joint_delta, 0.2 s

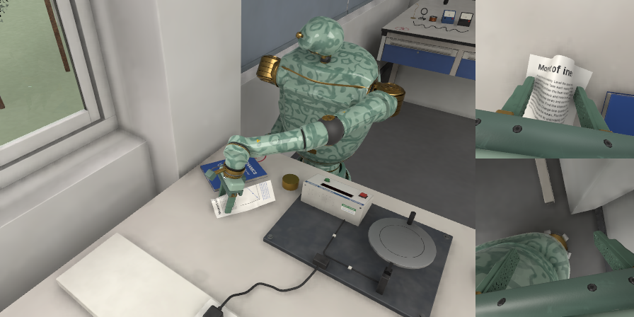R joints -43 -1 -3 118 7 -47 16, 166 -221 502, 32 0 -95, 0 -100 0, 110. L joints 106 -11 -101 37 119 -83 38, 677 -63 817, 19 -13 -97, -56 -83 0, 59. Torso joints 180. Camera 1347 473 1625, -66 -47 -59, -58 81 0

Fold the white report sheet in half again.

L505499504496505492500490
